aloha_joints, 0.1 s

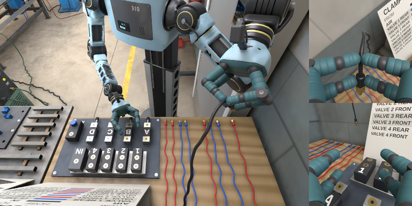R joints 8 14 -58 96 -29 0 134, 412 157 982, 54 84 -4, 84 -54 0, 60, tips 19 -39 131, 19 38 131, -19 38 131, -19 -38 131. L joints 13 55 46 124 65 -102 78, 431 476 1315, 83 5 -55, -14 -95 -29, 0, tips 18 8 108, 19 -8 108, -19 -11 108, -19 12 108. Torso joints 806. Base. Camera 670 483 1591, -52 -38 -77, -53 84 -6
[0.224, 0.952, 0.810, 2.171, 1.130, -1.775, 1.353, 0.00, 0.018, 0.008, 0.108, 0.019, -0.008, 0.108, -0.019, -0.011, 0.108, -0.019, 0.012, 0.108, 0.140, 0.251, -1.010, 1.676, -0.510, 0.000, 2.331, 0.54, 0.019, -0.039, 0.131, 0.019, 0.038, 0.131, -0.019, 0.038, 0.131, -0.019, -0.038, 0.131, 0.806, 0.000, 0.000, 0.000]

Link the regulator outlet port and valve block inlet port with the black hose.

[0.267, 0.998, 0.781, 2.178, 1.295, -1.770, 1.248, 0.00, 0.018, 0.000, 0.102, 0.019, 0.003, 0.100, -0.019, 0.000, 0.100, -0.019, 0.000, 0.100, 0.143, 0.252, -1.011, 1.678, -0.509, -0.004, 2.333, 0.54, 0.019, -0.039, 0.131, 0.019, 0.038, 0.131, -0.019, 0.038, 0.131, -0.019, -0.038, 0.131, 0.805, 0.000, 0.000, 0.000]
